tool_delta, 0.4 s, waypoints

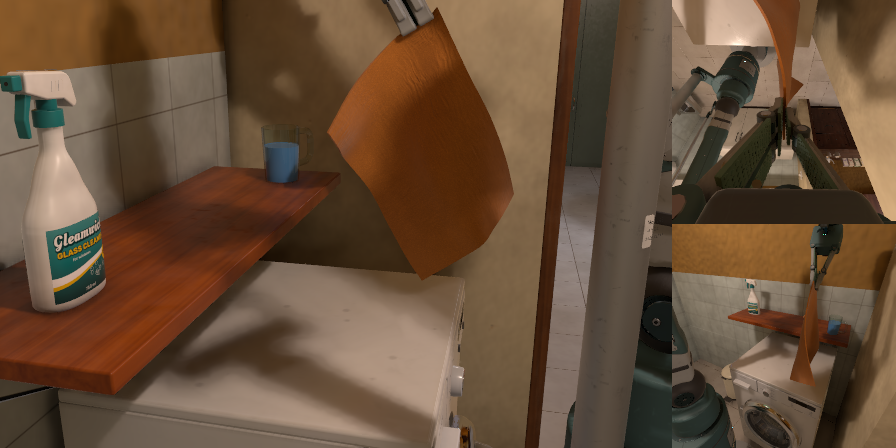R 134 -2 1227, 48 87 -12, 25 0 97, 3. Camera 1371, 0 29 96, 100 1 0

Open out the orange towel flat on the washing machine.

R500499499499500500497
